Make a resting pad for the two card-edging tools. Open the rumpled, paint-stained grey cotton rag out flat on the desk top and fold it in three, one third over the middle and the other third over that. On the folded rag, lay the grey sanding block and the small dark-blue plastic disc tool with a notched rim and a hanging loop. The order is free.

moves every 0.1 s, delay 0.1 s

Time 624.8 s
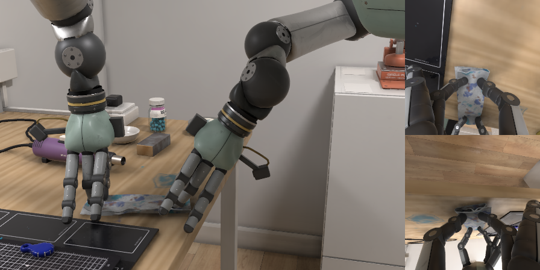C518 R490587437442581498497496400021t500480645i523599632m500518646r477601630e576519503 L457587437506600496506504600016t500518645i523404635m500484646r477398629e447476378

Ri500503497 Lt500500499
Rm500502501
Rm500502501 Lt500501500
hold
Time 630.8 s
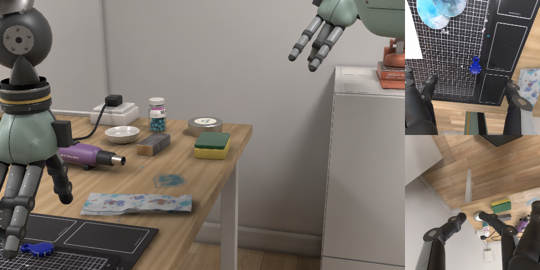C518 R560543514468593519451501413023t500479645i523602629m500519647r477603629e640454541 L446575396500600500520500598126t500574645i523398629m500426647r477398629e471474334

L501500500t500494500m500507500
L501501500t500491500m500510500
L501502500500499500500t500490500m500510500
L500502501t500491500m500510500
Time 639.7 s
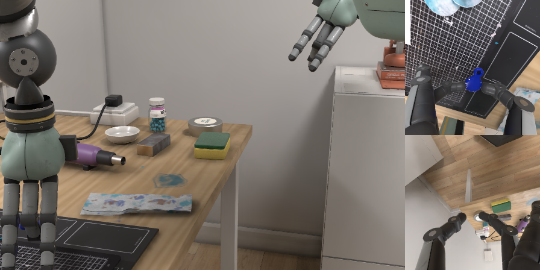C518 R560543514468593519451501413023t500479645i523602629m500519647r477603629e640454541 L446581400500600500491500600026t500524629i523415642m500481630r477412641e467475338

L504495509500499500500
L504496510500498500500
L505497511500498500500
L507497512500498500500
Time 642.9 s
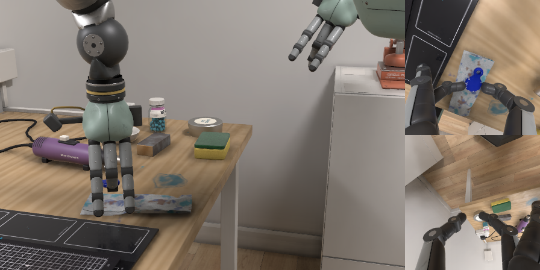C518 R560543513468593519451501413023t500479645i523602629m500519647r477603629e640454541 L462582437500600500479500598026t500524629i523415642m500481630r477412641e448479373

L501503500
L501503500499500500500
L501503499498500500500
L501503499498500500500
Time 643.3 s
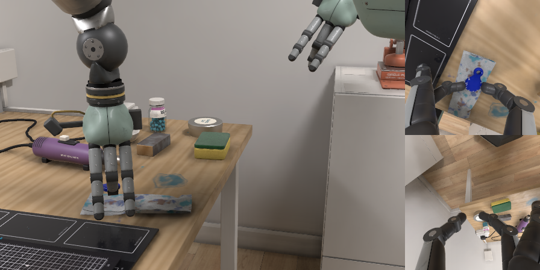C518 R560543513468593519451501413023t500479645i523602629m500519647r477603629e640454541 L462584437501600497479503598026t500524629i523415642m500481630r477412641e448479375

L501504499498500500500
L501504500498500500500
L501504500498500500500
L501504500498500500500
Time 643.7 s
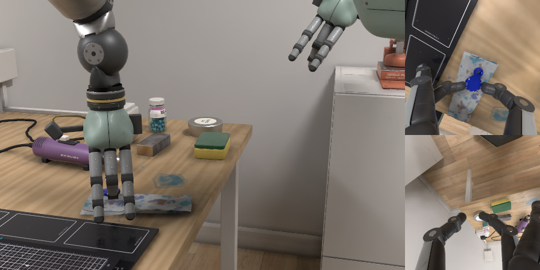C518 R560543514468593519451501413023t500479645i523602629m500519647r477603629e640454541 L462586437501600494479506598026t500524629i523415642m500481630r477412641e447480378

L501504499t500495497m500505499
L501504499499500500500
L501503499498500499500
L501503500
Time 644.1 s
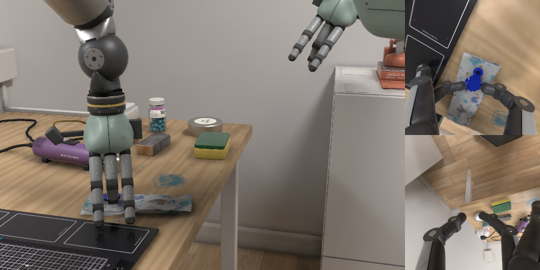C518 R560543513468593519451501413023t500479645i523602629m500519647r477603629e640454541 L462588436502600491479509597026t500523628i523415642m500480631r477412641e447481380

L501502500499500500500t500497499i500496498
L501502499t500499499i500494496m500504499r500497498
Li500493495m500503499r500495496
L501499500t500498500i500494496m500505498r500494495
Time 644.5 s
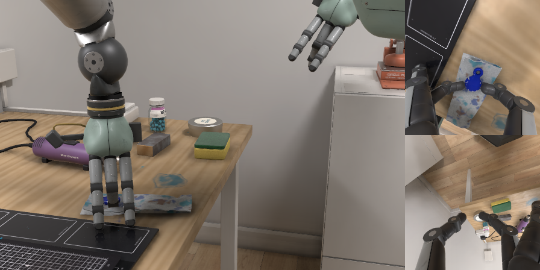C518 R560543514468593519451501413023t500479645i523602629m500519647r477603629e640454541 L462590436502600490479510597026t500524628i523410639m500480631r477411640e447481381

Li500497498r500494496
hold
Li500498498r500496497
Lt500499499i500496497m500501499r500496497
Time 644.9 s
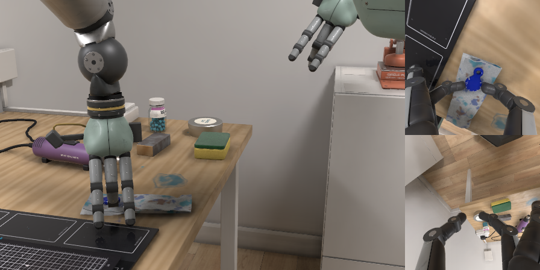C518 R560543514468593519451501413023t500479645i523602629m500519647r477603629e640454541 L462590436502600491479510597026t500524629i523407637m500480631r477408638e446481382

Lt500503500m500496500r500492494
Lt500505500m500493500r500493494
Lt500505500i500496496m500493500r500496496
Li500496496r500496497
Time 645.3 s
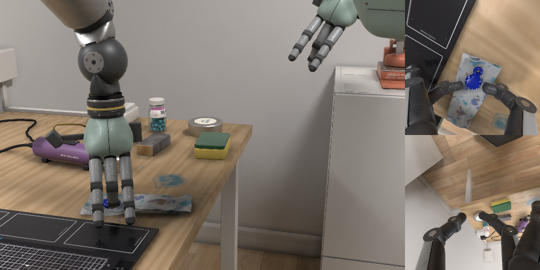C518 R560543514468593519451501413023t500479645i523602629m500519647r477603629e640454541 L462589436502600491479510597036t500528629i523403634m500474631r477404635e446481382

Lm500498500
Li500494495
Lr500496497
L501498499i500493494r500496496
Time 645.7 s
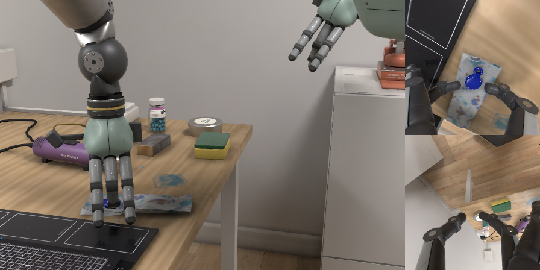C518 R560543514468593519451501413023t500479645i523602629m500519647r477603629e640454541 L462589436502600491479510597040t500530629i523400632m500472631r477401632e446481382

Li500497497
L501498500
L501497500
Lt500499500
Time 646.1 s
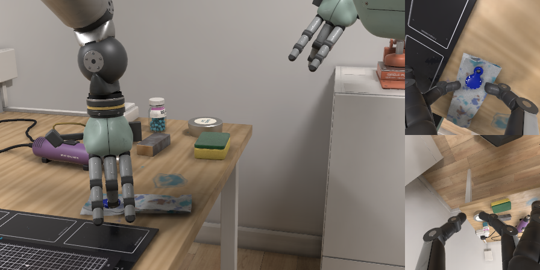C518 R560543514468593519451501413023t500479645i523602629m500519647r477603629e640454541 L462589436502600491479510597040t500530629i523398629m500472631r477398629e447481381

hold
hold
L501489499
L502479499
L502475500
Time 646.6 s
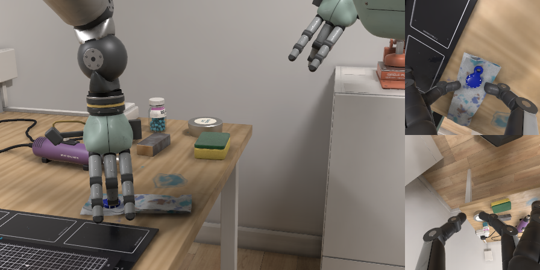C518 R560543514468593519451501413023t500479645i523602629m500519647r477603629e640454541 L462586436502600491479510597039t500529629i523397629m500472631r477398629e447480380

L501474500
L501476502500497500500
L501478505501494501500
L503479509502493501500
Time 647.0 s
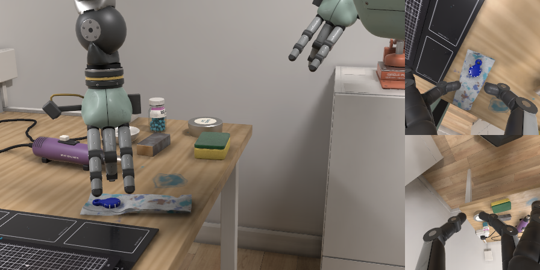C518 R560543513468593519451501413023t500479645i523602629m500519647r477603629e640454541 L462575437502600491476509597039t500529629i523397629m500472631r477398629e447477377

L505480515503492501500
L506482521503492501500
Re501501500 L506483525504491501500e496490519
L507487526503491501500e497487522
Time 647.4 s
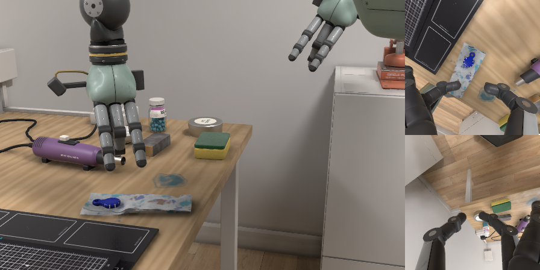C518 R560543513468593519451501413023t500479645i523602629m500519647r477603629e640454541 L464567445501600496464504593039t500529629i523397629m500472631r477398629e446474381

L506490526503490501500e498488525
L506494526501488501500e497488528
L506496527501487501500e499487532
L506496527500487501500e500488533
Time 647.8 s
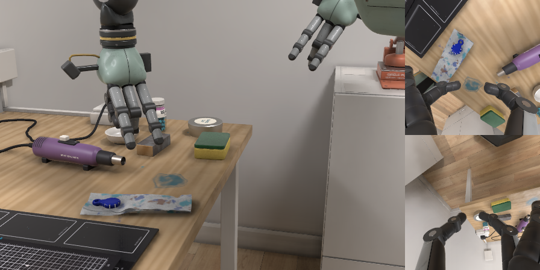C518 R560543513468593519451501413023t500479645i523602629m500519647r477603629e640454541 L466564456500600499449501586039t500529629i523397629m500472631r477398629e445469393

L506495529500487500500e501490533
L506497528500487500500
L506499527500487500500e504494531
L505497529501487500500e506489532
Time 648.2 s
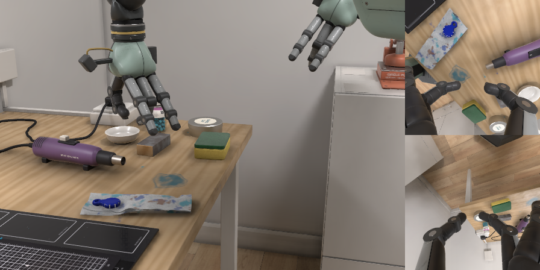C518 R560543514468593519451501413023t500479645i523602629m500519647r477603629e640454541 L468563469500600499433501574039t500529629i523397629m500472631r477398629e446465407

L505497529501487500500
L505497529501487500500
L505500527500488500500
L504499526500489501500
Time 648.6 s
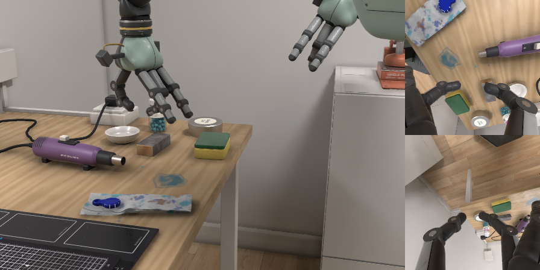C518 R560543514468593519451501413023t500479645i523602629m500519647r477603629e640454541 L470562482500600499420501560039t500529629i523397629m500472631r477398629e449464419

L505500525500490501500
L504501525500491500500
L504503524501492500500
L503505523501493500500
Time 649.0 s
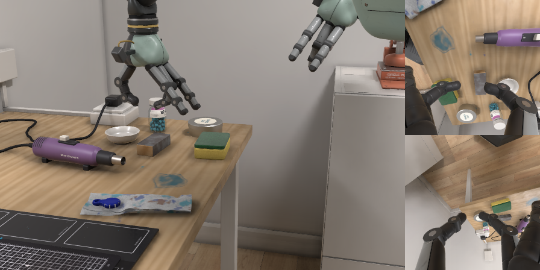C518 R560543514468593519451501413023t500479645i523602629m500519647r477603629e640454540 L471563493500600499412501547039t500529629i523397629m500472631r477398629e452465429

L503505522500494500500
L504505520500494500500
L504505518501494501500
L502505516501495501500
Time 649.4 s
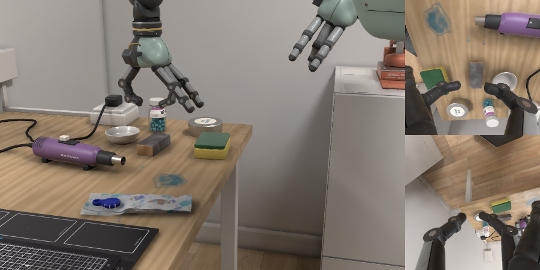C518 R560543514468593519451501413023t500479645i523602629m500519647r477603629e640454540 L472566503500600499408501538039t500529629i523397629m500472631r477398629e456467438

L502504513500496500500
L501502508500497500500e506500510
hold
hold
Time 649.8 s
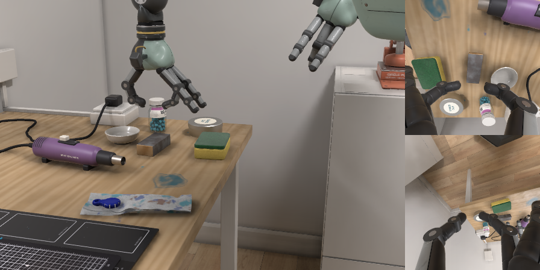C518 R560543514468593519451501413023t500479645i523602629m500519647r477603629e640454540 L472568508500600499406500533039t500529629i523397629m500472631r477398629e458467442

hold
hold
hold
hold
L500500499
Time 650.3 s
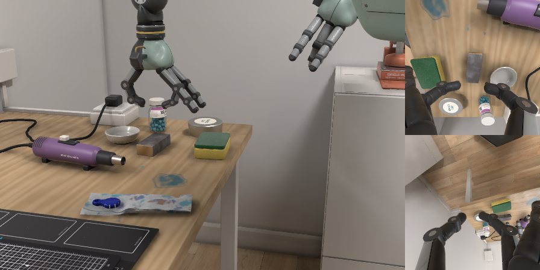C518 R560543514468593519451501413023t500479645i523602629m500519647r477603629e640454540 L472568508500600499406500533039t500529629i523397629m500472631r477398629e458467441

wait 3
Lt500502502i500501501m500498502r500501501
Lt500510510i500508507m500489510r500508507
Lt500526517i500518513m500472516r500518513
Lt500540514i500522514m500466513r500523515
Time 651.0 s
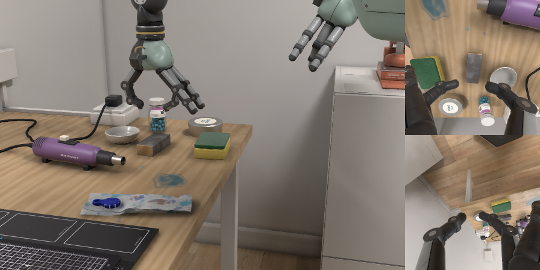C518 R560543514468593519451501413023t500479645i523602629m500519647r477603629e640454540 L472568507500600499406500533052t500535635i523401633m500465638r477402633e458467442

Lt500531507i500519511m500471506r500520511
Lt500518501i500513506r500513506
Lt500511498m500491499
Lm500495499
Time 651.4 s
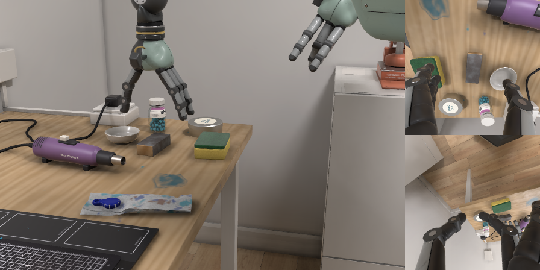C518 R560543514468593519451501413023t500479645i523602629m500519647r477603629e640454540 L472568507500600499406500533125t500572646i523425646m500429647r477425646e458467442

hold
Lt500498499i500504500m500503499r500504500
L500500499501501500500t500493500i500507500m500507500r500507500
L500502500t500490500i500509500m500510500r500509500
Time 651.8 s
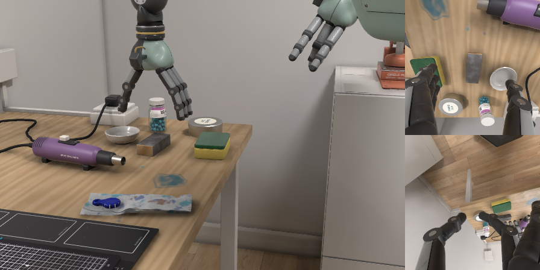C518 R560543514468593519451501413023t500479645i523602629m500519647r477603629e640454540 L472568508500600500406500534123t500572645i523430647m500431647r477430647e458467441

L501503500501501500500t500490500i500510500m500510500r500510500
L501504500t500491500i500510500m500510500r500510500
L500505500t500493500i500511500m500510500r500510500
L500505500t500494500i500511500m500511500r500511500
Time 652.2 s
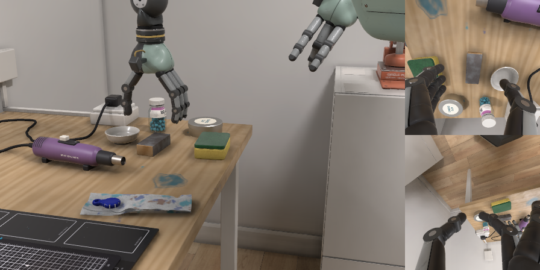C518 R560543514468593519451501413023t500479645i523602629m500519647r477603629e640454540 L472570508500600500406500535099t500561646i523443647m500444647r477443647e458469441

L501506500t500494499i500511500m500511500r500511500
L501507500t500493499i500511500m500511500r500511500
L500508499t500492499i500511500m500511500r500511500
L500508499t500492500i500510500m500504500r500510500
